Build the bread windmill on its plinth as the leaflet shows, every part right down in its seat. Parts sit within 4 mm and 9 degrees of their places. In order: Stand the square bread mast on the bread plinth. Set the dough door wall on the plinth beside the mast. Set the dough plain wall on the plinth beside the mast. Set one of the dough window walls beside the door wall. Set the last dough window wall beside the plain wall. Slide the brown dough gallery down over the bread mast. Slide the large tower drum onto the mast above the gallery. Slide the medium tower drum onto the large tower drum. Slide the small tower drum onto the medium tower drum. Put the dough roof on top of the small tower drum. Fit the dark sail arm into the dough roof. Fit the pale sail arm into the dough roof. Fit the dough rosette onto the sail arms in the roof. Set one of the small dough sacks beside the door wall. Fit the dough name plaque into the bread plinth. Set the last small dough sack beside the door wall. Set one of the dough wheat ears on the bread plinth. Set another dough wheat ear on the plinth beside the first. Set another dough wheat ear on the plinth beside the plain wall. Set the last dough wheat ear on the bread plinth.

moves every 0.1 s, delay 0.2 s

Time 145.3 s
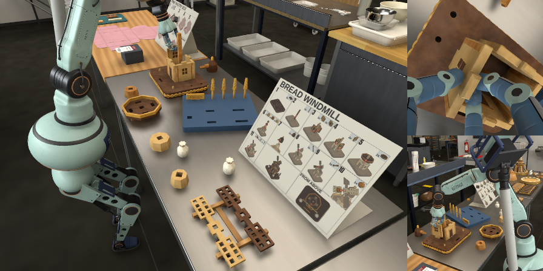C538 R463637606529596499547484413007t500478646i506502647m494501647e399547539

hold
hold
hold
R500499498
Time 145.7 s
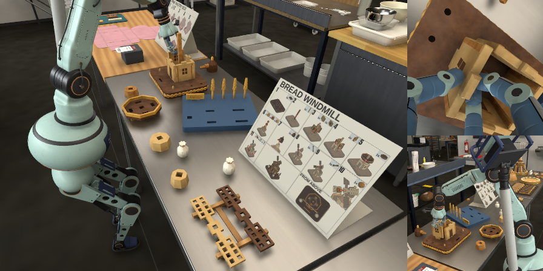C538 R464639605529596499547485413007t500478646i506502647m494501647e400548539

R500500496499500499500
R501501495
R502501495
R501500496
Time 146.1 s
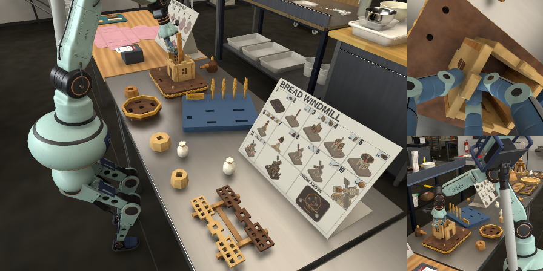C538 R464639604530595498547483413007t500478646i506502647m494501647e400548538

R499500497
R499499497500502500500
R500499496500503500500
R502500495500505500500
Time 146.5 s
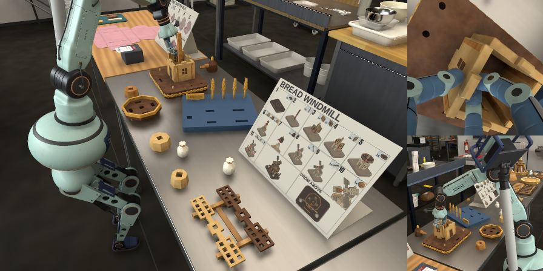C538 R465639602530595498547483413007t500478646i506502647m494501647e400547537

R503500495500506500500
R502501496500504500500
R501501498500502500500
hold
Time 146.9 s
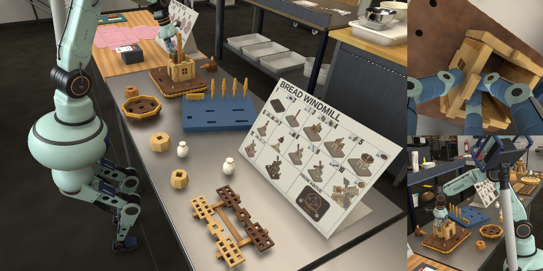C538 R466639600530595496540483410007t500478646i506502647m494501647e400547537

R500501500
R500503500
R500505500
R500508500
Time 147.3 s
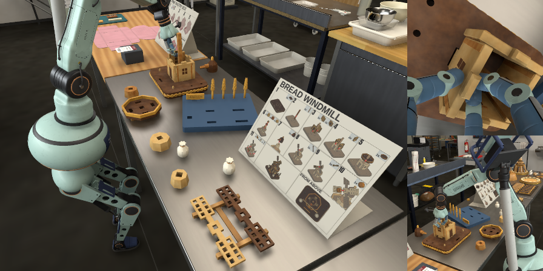C538 R466640600530595495539483409007t500478646i506502647m494501647e400547537

R500511500
R500509500
R500505500
hold
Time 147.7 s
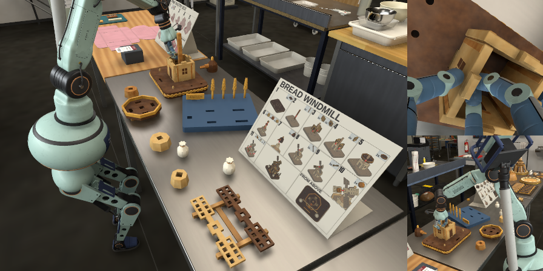C538 R466644600530595495539483409007t500478646i506502647m494501647e401548538

R500500500
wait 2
R500500500t500498499i501502500m499503500
hold
Ri501502500
Rt500497500i501502500m499502500
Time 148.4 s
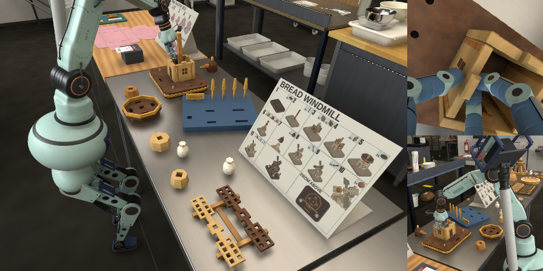C538 R466645600530595495539483409009t500477646i507503648m494502647e401548539

Rt500496500m499501500
Rt500496501i501501500m499501500
Rt500496501i502501500m498501500
Rt500495501
hold
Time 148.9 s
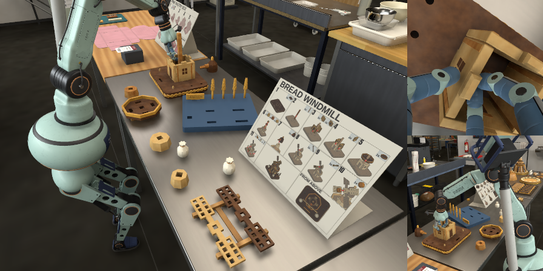C538 R466645600530595495539483409015t500472646i508505648m492504647e401548539

Rt500496500i502501500m498501500
hold
hold
R500498499i501501499m498501499
R500494498m499501499
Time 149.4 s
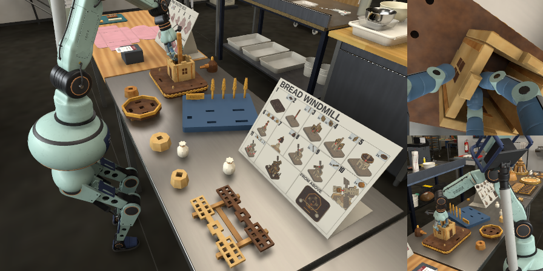C538 R466645600530595495539483409022t500467647i511506648m490506647e401548539

R499486499
R495479499499497501500
R482478494496485503500
R468482484493471505500
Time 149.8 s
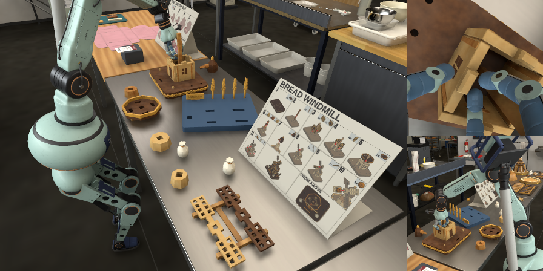C538 R466642599530595495539483409024t500466647i511507647m489507646e400547537

R463491469491463506500
R465499457491458506500
R470505452492458507500
R475508451492461507500
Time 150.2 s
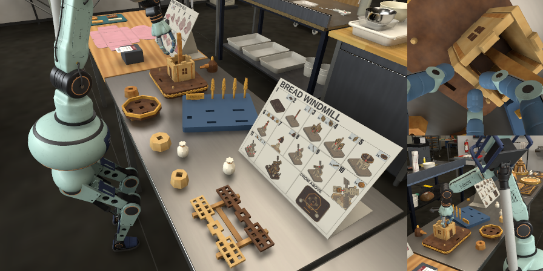C538 R454635592526597498571479432024t500466647i512507647m489507646e392542527

R479511452493462506500
R482511453494463505500
R485511455495465504500
R487511459496467504500
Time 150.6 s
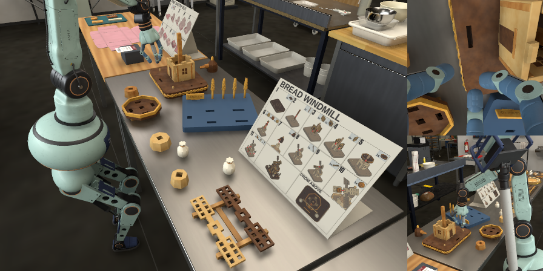C538 R442638571519598501597481488024t500466647i512507647m489507646e381538511

R489511461496468504500
R491511463496469503500
R492511464497470503500
R493510466497471503500
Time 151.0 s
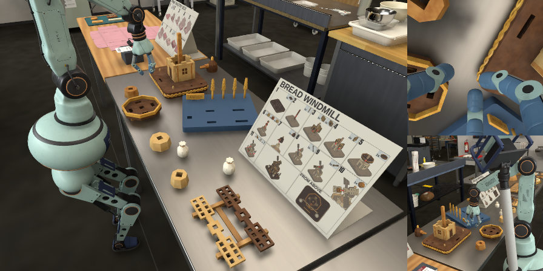C538 R436642553513599504592487538024t500466647i512507647m489507646e369537503

R494510467498471502500
R495510469498471502500
R497509470498472502500
R498509470499472502500
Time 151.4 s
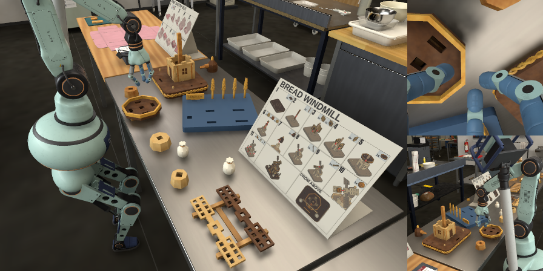C538 R433647538508600506566490574024t500466647i512507647m489507646e362537504

R499510470499472502500
R500510471499472501500
R502510472500471501500
R504510472500471501500
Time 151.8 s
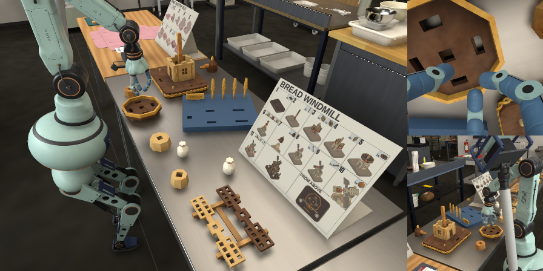C538 R431651525503600507530492595024t500466647i512507647m489507646e361537509

R507509472500470501500
R510509473501468501500
R513509477502470500500
R515508483501475500500
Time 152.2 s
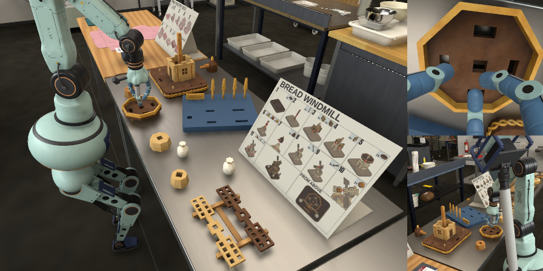C538 R433655512498600508487491599024t500466647i512507647m489507646e368537514

R510504491500486500500
hold
hold
hold
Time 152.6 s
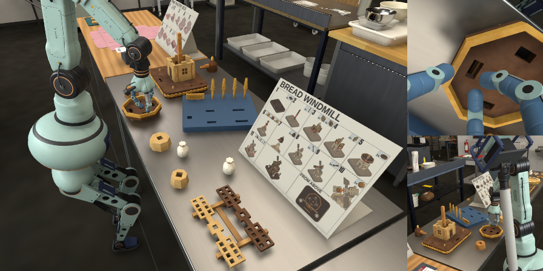C538 R438658505494599510454489588024t500466647i512507647m489507646e379538514

Rt500510500i506503499m494504499
Rt500508502m494503499
Rt500508502i513507504m486508504
Rt500510501i514508504m486508504
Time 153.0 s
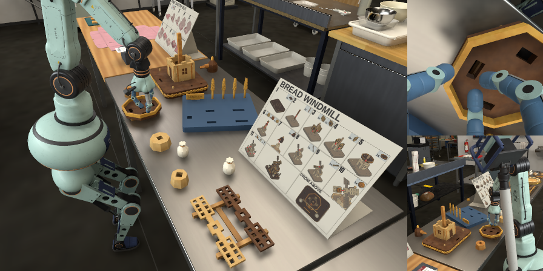C538 R438658505495599509453489588024t500468647i512507646m488507646e379538514

Rt500512499i514508504m486508504
Rt500514497i513507502m487508502
Rt500515496i512507501m487507501
Rt500512496i511506500m488507500
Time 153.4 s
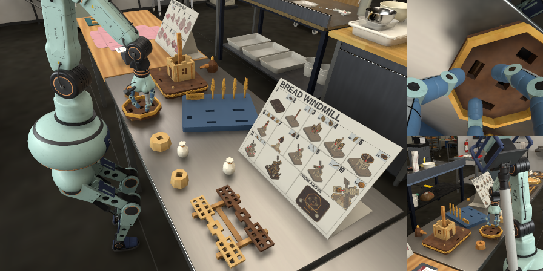C538 R438658505495599509453489588038t500481648i527515650m473516650e379538514

Ri510506499m489506499
Rt500503499i510506499m489506499
Ri510506498m490506498
Ri510506498m490506498
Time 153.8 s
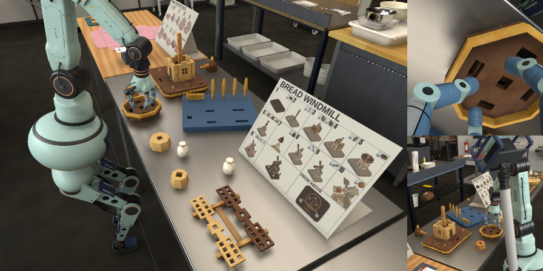C538 R438658505495599509453489588049t500497644i540523651m459524650e379538514

Ri509505497m491505497
Ri509506498m492505498
Ri507504498
hold
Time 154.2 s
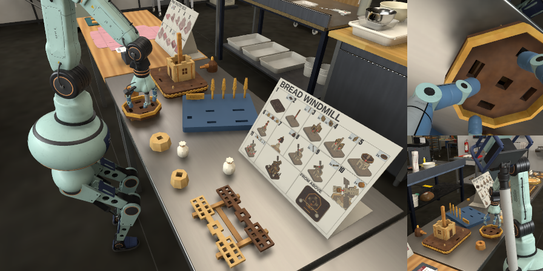C538 R438658505495599509453489588066t500497644i551530648m447530648e379538514

hold
hold
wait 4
R499507500500499500500
R498513500
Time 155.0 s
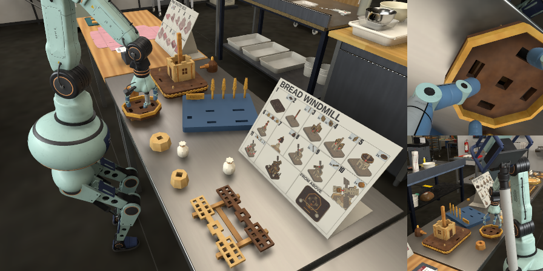C538 R438658505495599509453489588075t500497644i558534647m442534647e379538514

R499514500
R500511500499500500500
R500508500
R500505500
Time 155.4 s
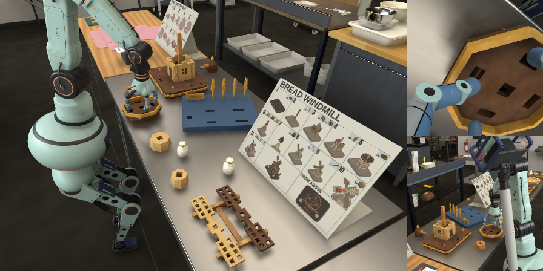C538 R437663505494599509453489587075t500497644i558534647m442534647e382538513

R500503500
hold
hold
Ri502501501m496502500
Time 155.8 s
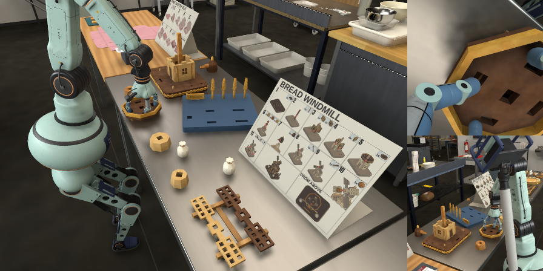C538 R437665505494600508453490588075t500497644i558534647m442534647e384538513

Ri500500502m502499503
Ri501500501m502499502
Ri502501501m500500502
Ri503502500m499501501
Ri503502500m498501501
Ri504502500m495502500
Ri504502500m493503498
Ri504502500m490505497
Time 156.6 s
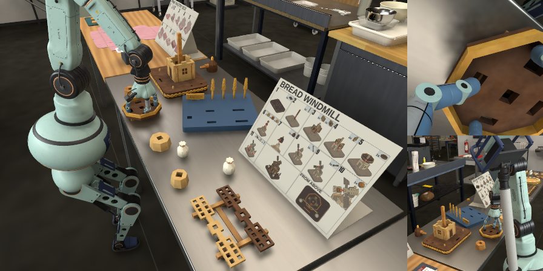C538 R437665505495599508453490588081t500497644i563536648m439536649e384538513

Ri505503499m488507495
Ri508504498m486507494
Ri512505496m485506493
Ri516505494m484504493
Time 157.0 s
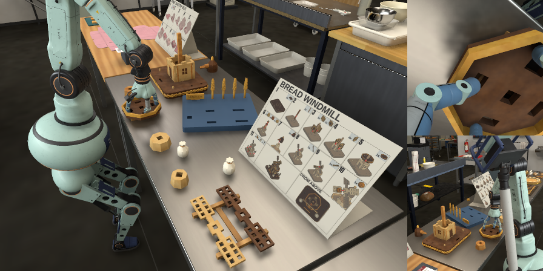C538 R437665505494599508453490588085t500497644i563538649m435540648e384538513

R500499500i517503493m483503493
R500498500t500498501i518501493m482501493
R500496500
R500495500
R500493500
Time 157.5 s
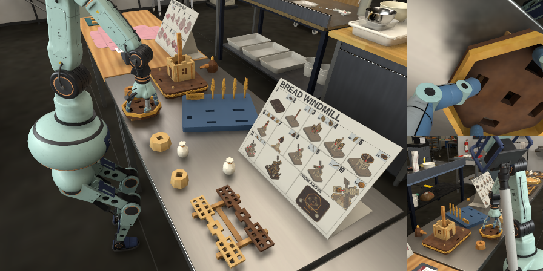C538 R437665505494600508453490588086t500498643i562539649m434540648e384538513

R500490500
R500486500501500500500
R500485500
R500490500
